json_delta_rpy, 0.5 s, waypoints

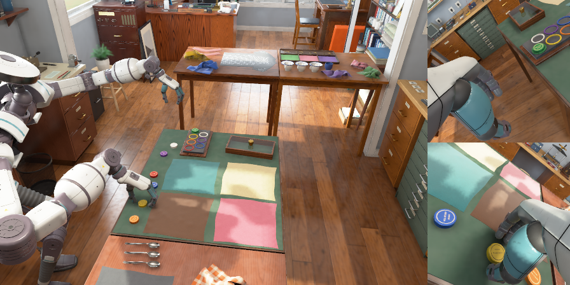R 626 -296 824, 0 0 -100, 95 -32 0, 56, tips 21 20 153, 30 96 155, 6 96 154. L 821 470 924, 0 1 -100, -94 33 0, 54, tips 22 -21 154, 30 -95 155, 6 -96 154. Base. Camera 741 -1430 1849, 15 82 -55, 98 -18 0

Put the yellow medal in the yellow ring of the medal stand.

{"right": {"position": {"x": -0.1, "y": 0.3, "z": -2.8}, "rotation": {"roll": 0.7, "pitch": 0.2, "yaw": -0.6}, "grip": 0.39, "thumb": {"thumb_x": 0.0, "thumb_y": 5.0, "thumb_z": 0.0}, "index": {"index_x": 0.0, "index_y": -5.1, "index_z": 0.0}, "middle": {"middle_x": 0.0, "middle_y": -5.2, "middle_z": 0.0}}, "left": {"position": {"x": -0.1, "y": 0.1, "z": 0.1}, "rotation": {"roll": -0.6, "pitch": -0.1, "yaw": 0.2}, "thumb": {"thumb_x": 0.1, "thumb_y": -0.1, "thumb_z": 0.0}, "index": {"index_x": 0.0, "index_y": 0.1, "index_z": 0.0}, "middle": {"middle_x": 0.0, "middle_y": 0.4, "middle_z": 0.0}}}
